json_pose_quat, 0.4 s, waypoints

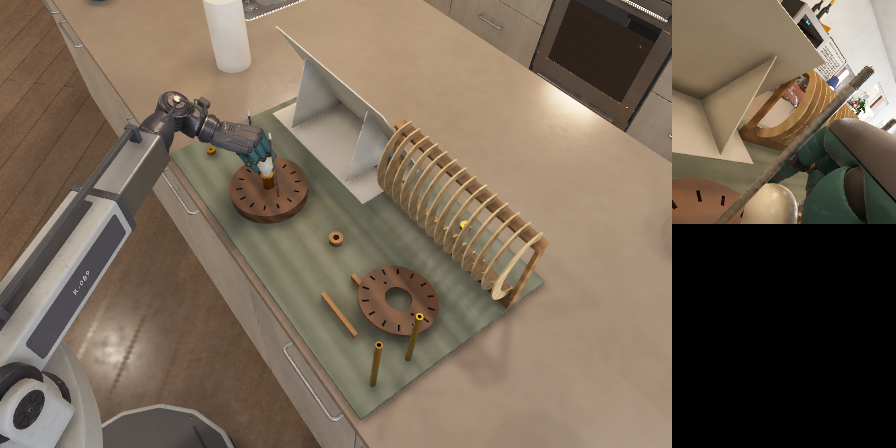R 680 279 1051, 30 -28 -91, 68 -61 41, 10, tips -2 25 122, 31 64 123, 6 36 84, -9 31 76, -18 32 67. Base. Camera 335 -505 1918, 35 49 -80, 82 -58 0
{"arm": {"position": [0.680, 0.279, 1.051], "rotation": [0.194, 0.894, 0.395, 0.081], "gripper": 0.010, "thumb": [-0.002, 0.025, 0.122], "index": [0.031, 0.064, 0.123], "middle": [0.006, 0.036, 0.084], "ring": [-0.009, 0.031, 0.076], "little": [-0.018, 0.032, 0.067]}, "base": [0.000, 0.000, 0.000]}

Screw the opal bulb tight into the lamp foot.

{"arm": {"position": [0.680, 0.280, 1.051], "rotation": [0.194, 0.893, 0.397, 0.087], "gripper": 0.002, "thumb": [0.015, 0.028, 0.121], "index": [0.018, 0.060, 0.121], "middle": [0.006, 0.036, 0.083], "little": [-0.018, 0.032, 0.066]}}
